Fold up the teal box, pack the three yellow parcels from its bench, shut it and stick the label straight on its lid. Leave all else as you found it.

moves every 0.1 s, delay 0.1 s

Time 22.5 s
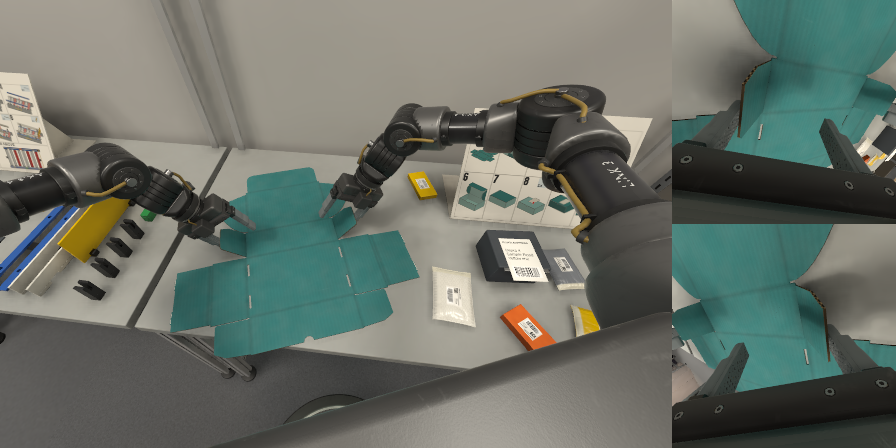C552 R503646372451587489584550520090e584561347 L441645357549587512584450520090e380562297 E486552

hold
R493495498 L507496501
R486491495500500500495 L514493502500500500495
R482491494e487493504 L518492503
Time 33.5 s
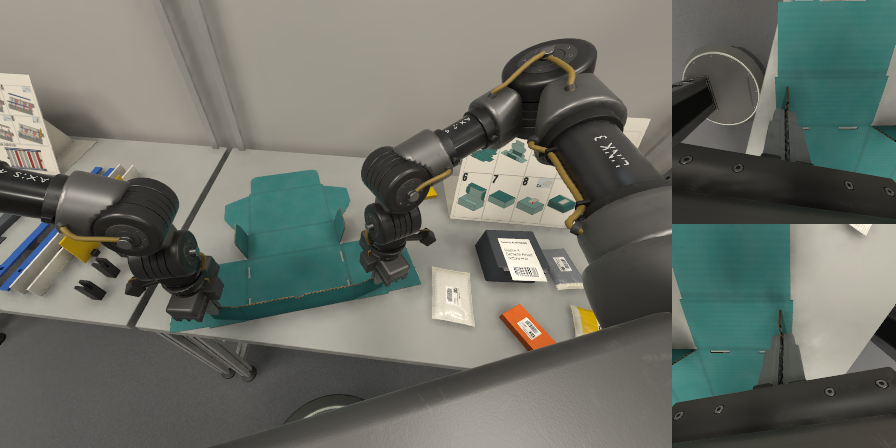C552 R525646329500600500550500413002e574548350 L437645311500600500512500599002e389540304 E486552

R482502525501457500500e486495501 L506503529501543500500e509506506
R480501522501457500500e483497501 L509503528501544500500
R479501516501457501500e482495501 L512503522501543500500
R479501510502457501500 L516502517502543500500
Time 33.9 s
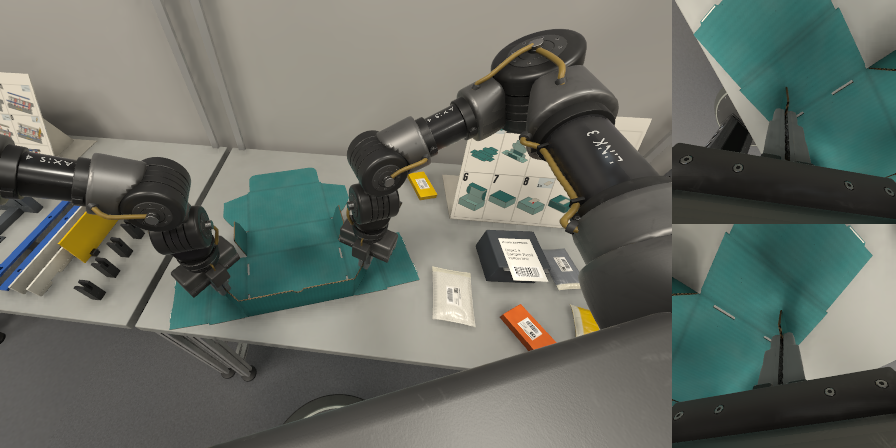C552 R518646338501600499591499459002e570546350 L441646322500600499568501573002e393540306 E486552

R479501504501457501500 L519502512502543500500
R480501501501461501500 L520502509501543500500
R487501500501475501500 L523502505501547500500
R495501500501491501500 L525502501501551499500
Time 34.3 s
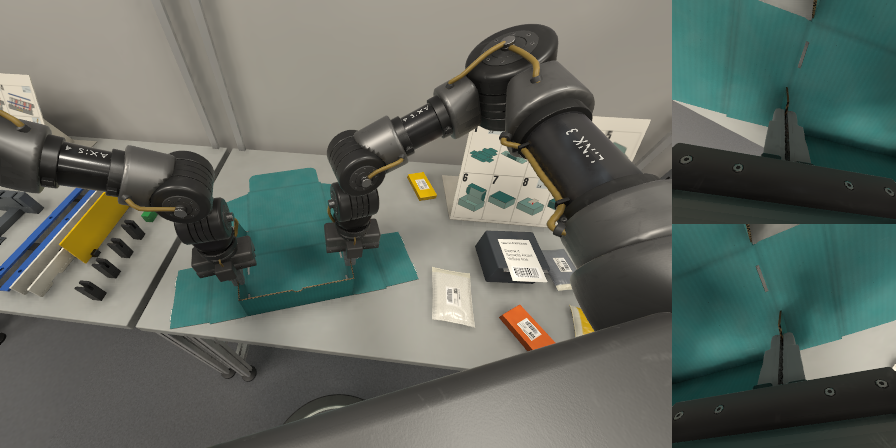C552 R510646339501600499599500517002e560544350 L448646326500600499598500519002e402539310 E486552

L526502496501553499500e528494508
L524502492500552500500e521497506
L521502488500550500500e516504505
L517502486500546500500
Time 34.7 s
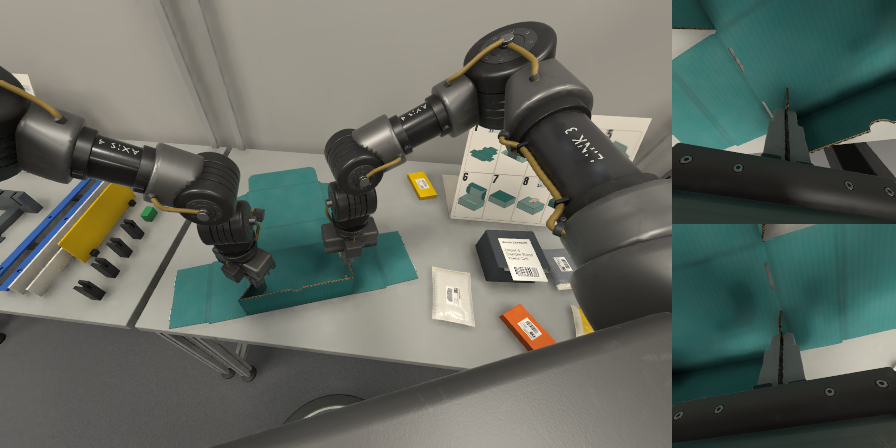C552 R509645339500600500598500521002e559543350 L458645325500600500585500447002e412535313 E486552

L513503485500541500500
L509503486500534500500
L505503491499521501500
R498501500500497500500 L501503498499505501500
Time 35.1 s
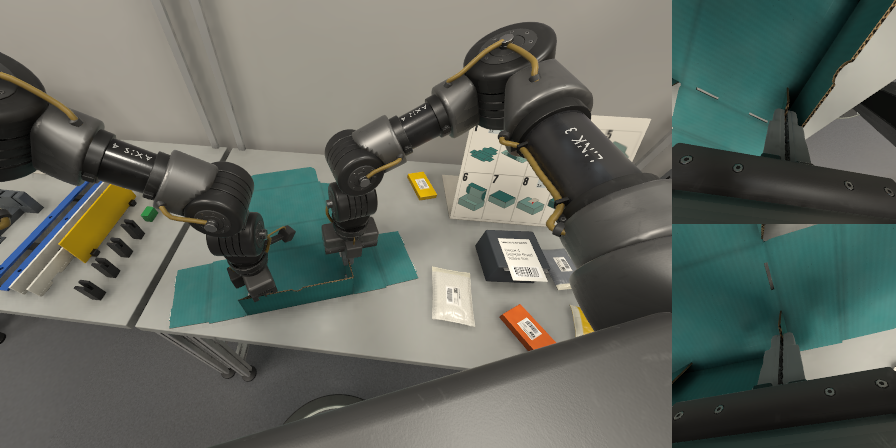C552 R509646339500600500598500520002e559544350 L463645319501600501545500411002e416536315 E486552

R490501497500479500500 L494503507499481501500
R481501493500460500500e475493497 L488503515500460501500
R479501487500449500500 L482503518500448501500
R480501483500447500500 L478503515501445500500e479507495
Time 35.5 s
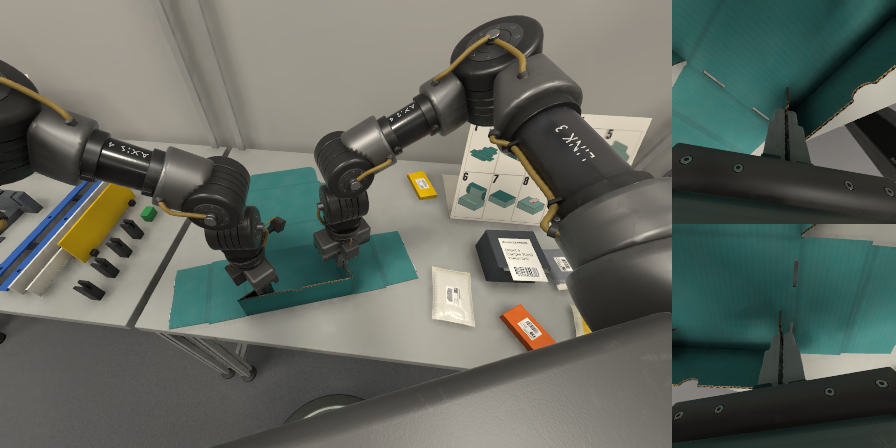C552 R504645337500600500583500556002e554542349 L460645323500600499573499432002e414536314 E486552

R485501481500451500500 L476502511501446501500
R489501480500454500500 L476502506501448501500
R493501481500460500500 L480502503501457501500
R496501484500466499500 L484502500501467501500
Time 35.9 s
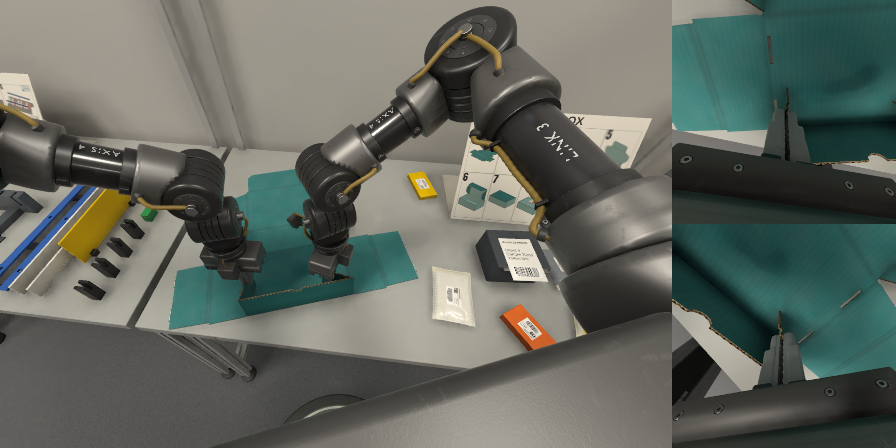C552 R499646329499600500526500596002e545539348 L450645326500600499600500501002e405540311 E486552

R498502491500480499500 L491502500501482501500
R499502498500496499500
R501502509500520500500 L500502501500498500500
R504502519500541500500e512504503
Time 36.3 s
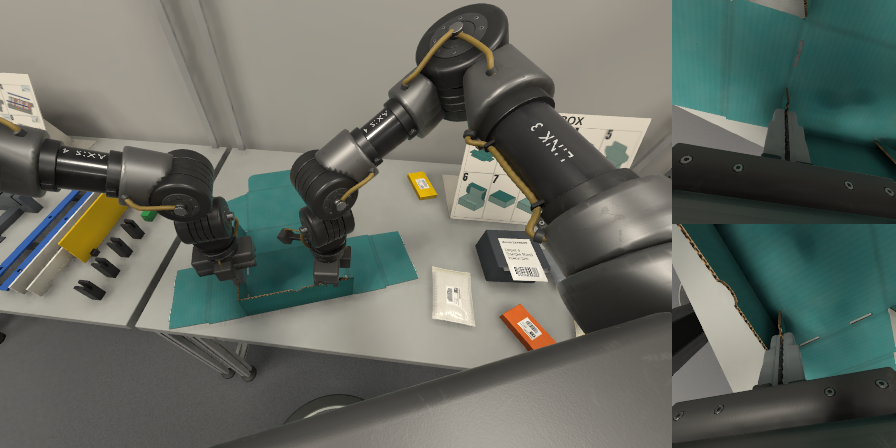C552 R498645327500600500507500600002e542539347 L447645326500600500597500523002e400541310 E486552

R509502524500553500500e518505504
R514501523501555500500e524506505
R518501520501555500500e527506505
R520501516502552500500
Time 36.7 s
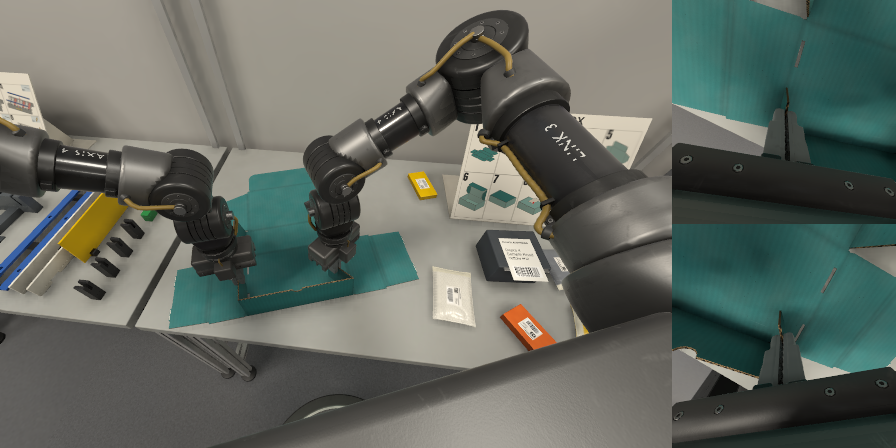C552 R503645335500600499572501569002e549541348 L447645326500600499597500524002e400541310 E486552

R518501511502544500500
R514501506501533500500
R508500504501519500500
R503500502
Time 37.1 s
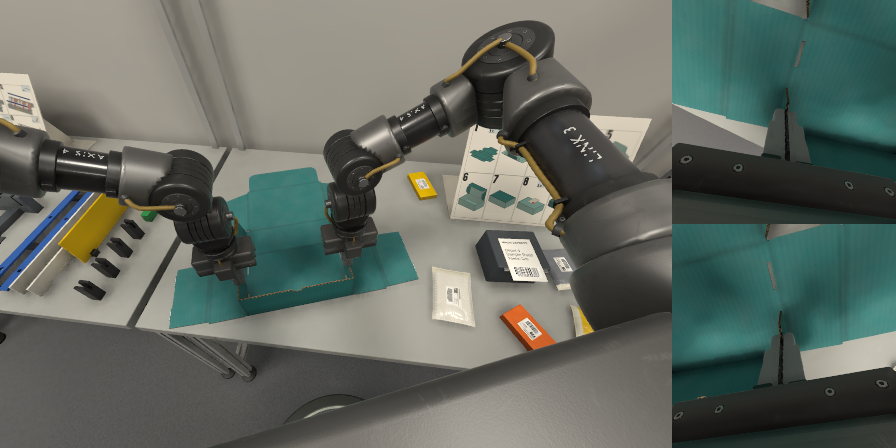C552 R509646339500600499598500519002e559543350 L447646326500600499597500524002e400541310 E486552

hold
hold
R500500500501500500538 L501502501501500500538
hold
hold
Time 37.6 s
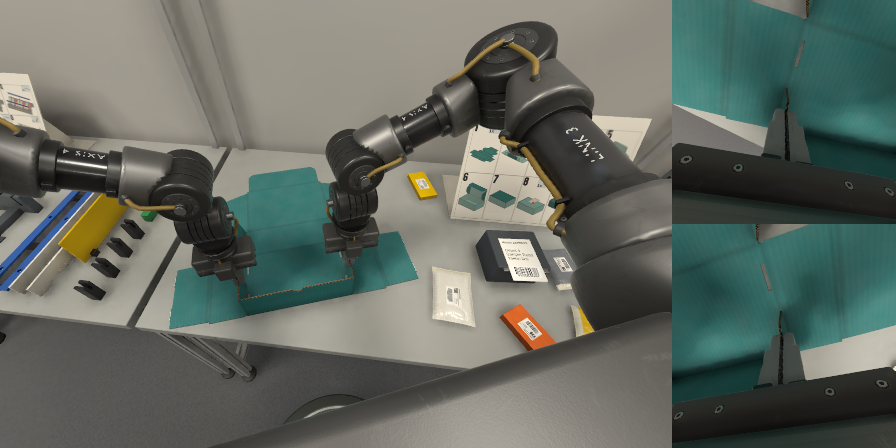C552 R510646339500600500599500517002e560544350 L447646326500600500597500524002e400541310 E486552

hold
hold
R500500500
hold
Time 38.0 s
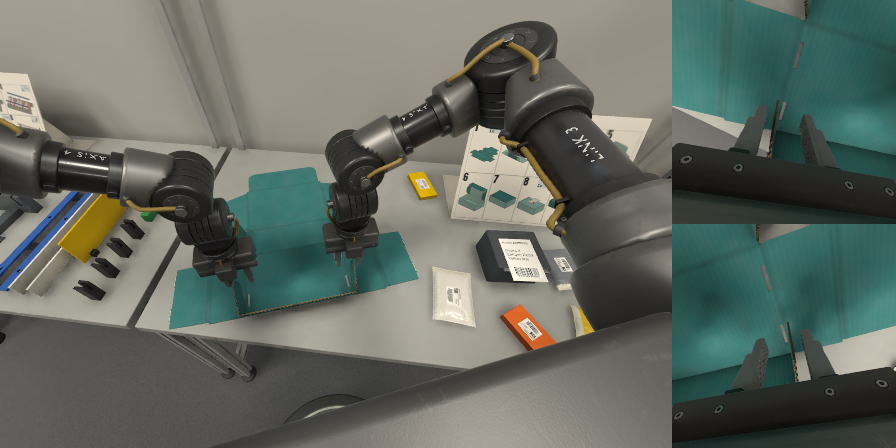C552 R510646339500600500599500517040e560543349 L448646326500600500597500524040e400542309 E486552

hold
R498501509499500500500 L498498505499501500510
R496501526497500500500 L496495516497501500500
R494503541495499499500 L493492527496501499500
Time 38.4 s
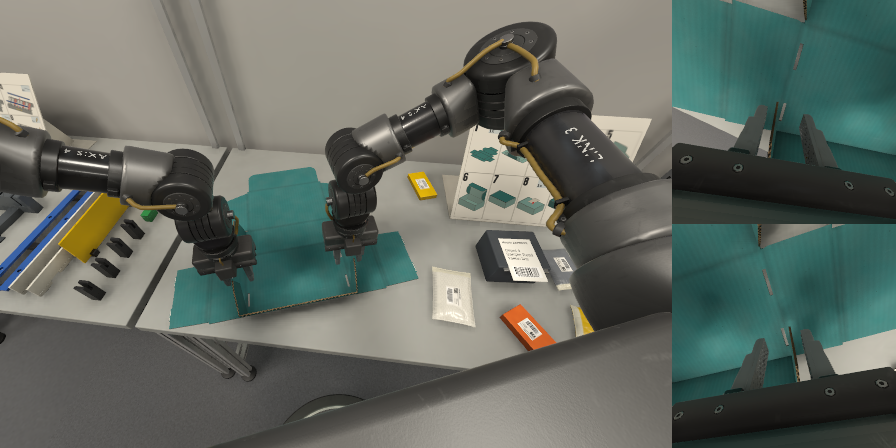C552 R509646342500600499599500517040e560544350 L447645328500600499597500523042e400541310 E486552

R492505551495499499500 L492490534495501499500
R490508554495499499500e476506498 L491489537494501499500e514492505
R489510554495498499500e466510496 L491489536494502499500e520493507
R491511549496498499500e462516495 L491490531495502499500
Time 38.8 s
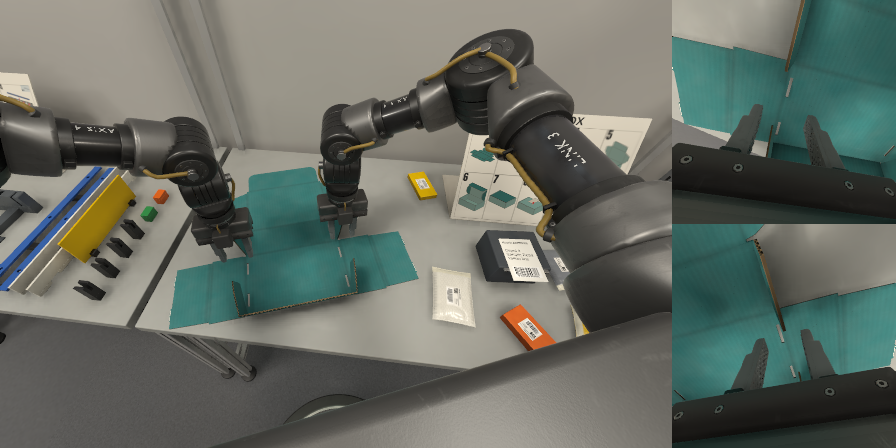C552 R506649363502600491598500519040e554546349 L443641342502600491598500522050e404539311 E486552

R492510540497499499500 L493492525496501499500
R495508527498500500500 L496495517
R497503512 L499498508
L500500501500500500500
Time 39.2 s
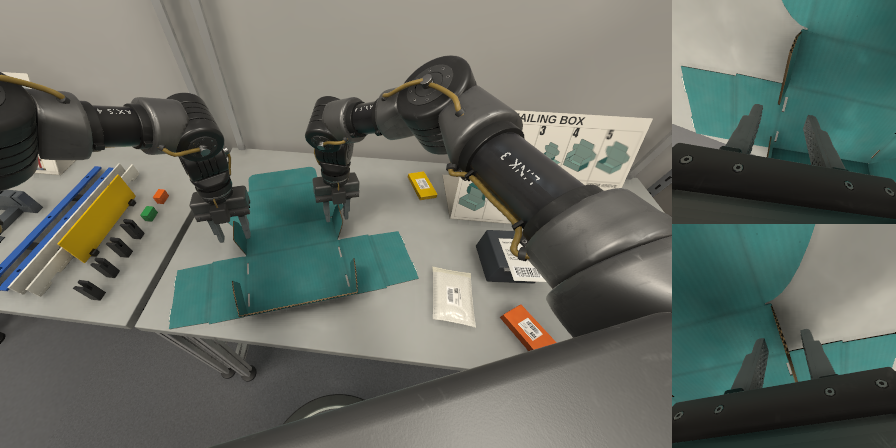C552 R503652377503599486598500520040e540552346 L441638351503599486598500520050e412538313 E486552

hold
hold
R499500499500499500460
hold
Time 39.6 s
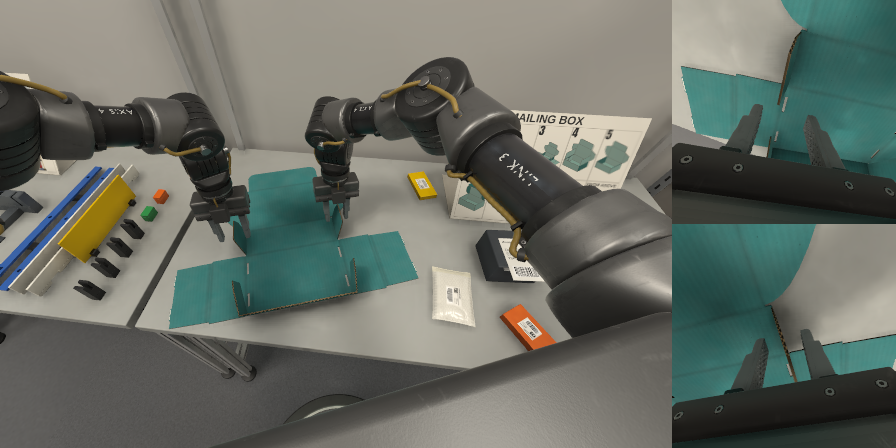C552 R503652378502599487598500520040e539553346 L441638351503599486598500520050e412539314 E486552

R499500499
hold
hold
R500500499501500500500
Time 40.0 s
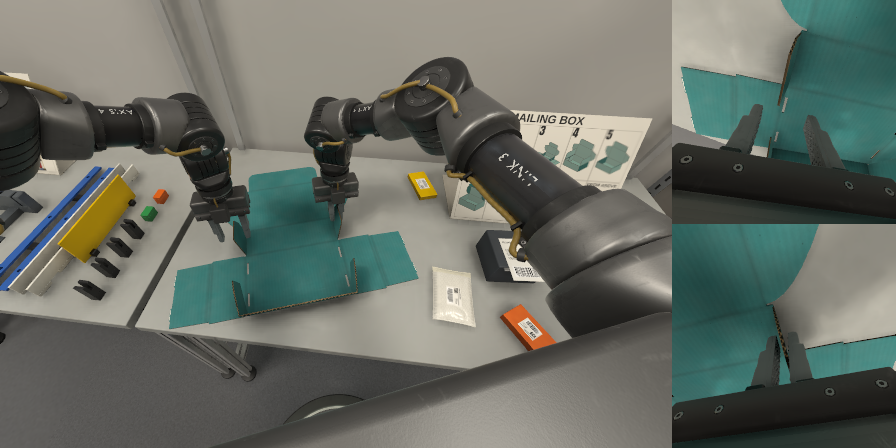C552 R502652377503599486598500521005e539553346 L441638351503599486598500520050e412539314 E486552

R501498496509500501500e525498506
R502494493519500503500e545492510
R503491491526500506500e551489509
R503491488530500507500
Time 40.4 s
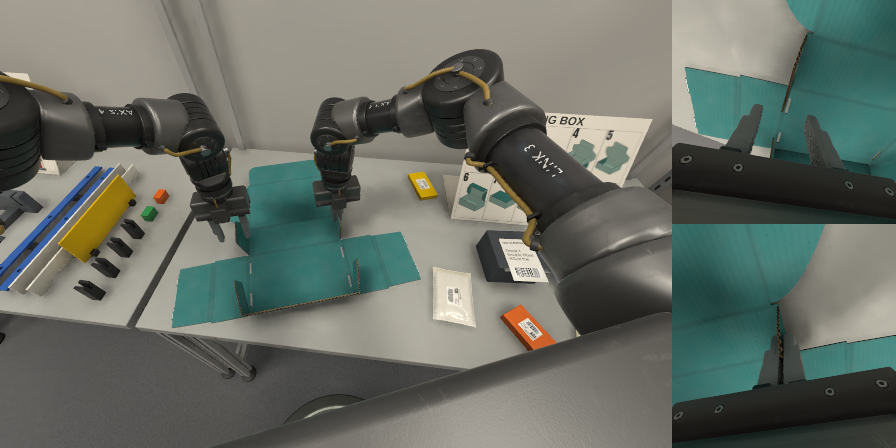C552 R503650375500600504598499521003e548551348 L441639351503599486598500520050e412539313 E486552

R502492486532499507500 L499504498
R502493485532499507500 L498510497500499500495
R502495485531499507500 L498515497
R502497486527500506500 L499518498500500500490
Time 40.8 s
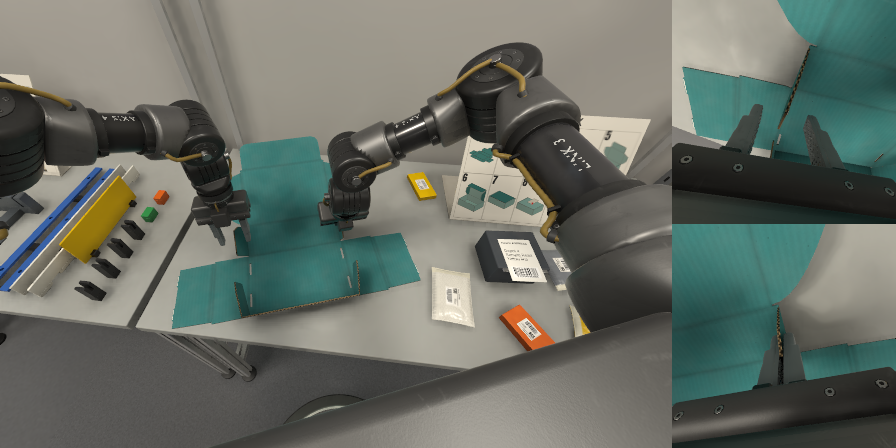C552 R504647370490588547598500520003e559549350 L441642351503599486598500521049e412540314 E486552

R501499491516500503500 L500516498500500500500
R500500497506499501500 L501511499500500500460
R500501500 L501505499
L502502500
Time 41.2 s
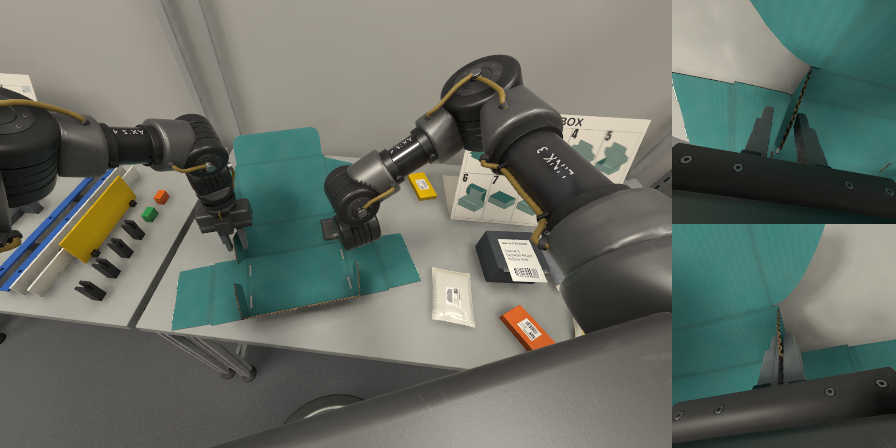C552 R505646367487577562598500521003e556553349 L441648350503599486598500521018e412545314 E486552

hold
R503501502501501499528 L497500499
hold
hold
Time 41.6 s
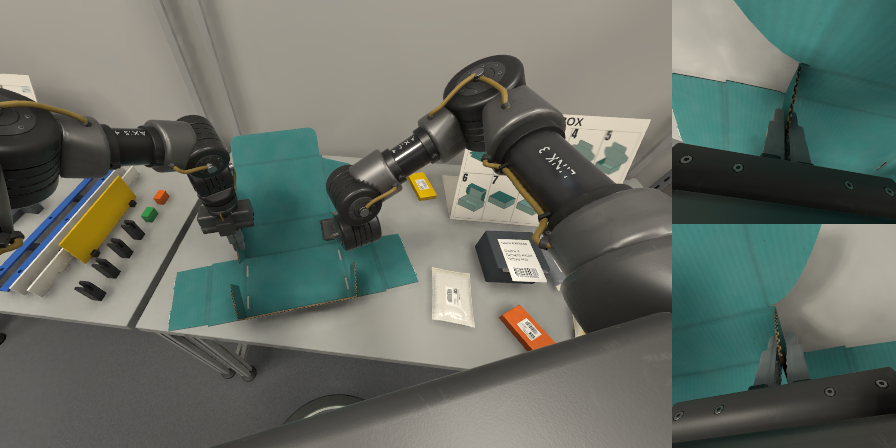C552 R504646367486577562598501522015e556553349 L441648350504599486598499520002e412545314 E486552

hold
hold
hold
R501498497
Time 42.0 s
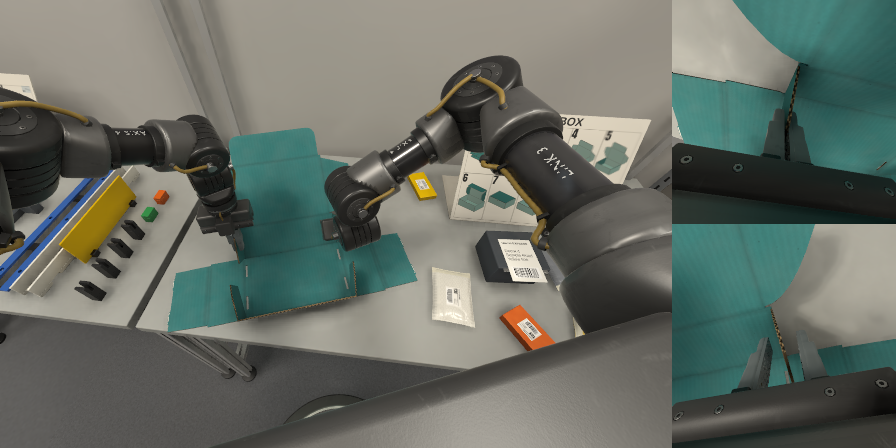C552 R504647367486577563598500521031e556553349 L441648350503599485598500521002e412545314 E486552

R502487488e491489499
R504473477500501500540e479475498 L500500500503500501500
R506466471497507502540e465456493 L500501497509500502500
R507467471494516504540e460444488 L500502493516500504500
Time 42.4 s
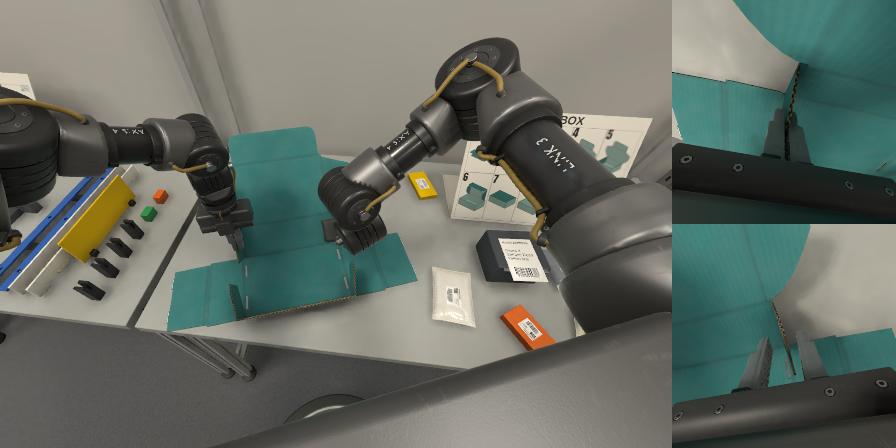C552 R505639360487577562598501520031e552548349 L441647349502599487598500521002e412545314 E486552

R508478476488529507540e472456488 L501504489522500505500
R507488482482541510540e495473494 L501505488524500505500
R507496486479547513500e513488500 L502507489524500505500
R506499487479548514500e524494504 L503508491523500505500
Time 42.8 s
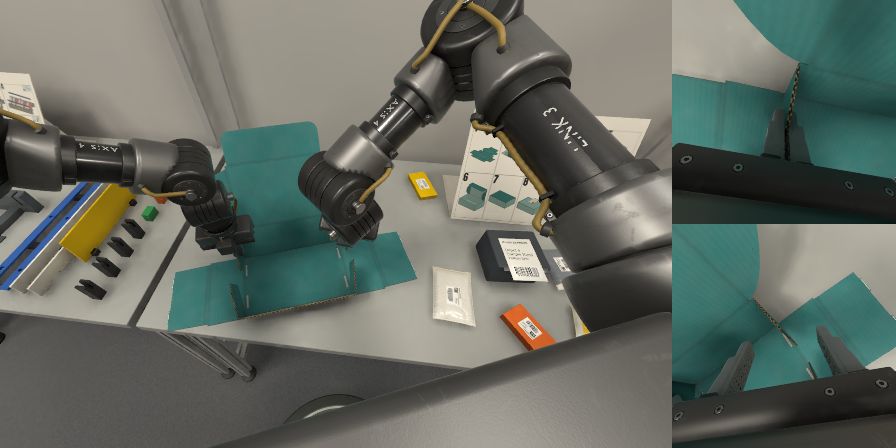C552 R509631352502587549596513473082e542531346 L442648346496598519598500521002e403543311 E486552

R505502487479548513500e529502506 L503508491520500505500e501516500
R503503486479547513500e534508506 L502508493516501504500e499521501
R500505485479547513500e538514507 L501507495511501502500e501518500
R500505487480543513500e539517506 L500506497506500501500e504513501
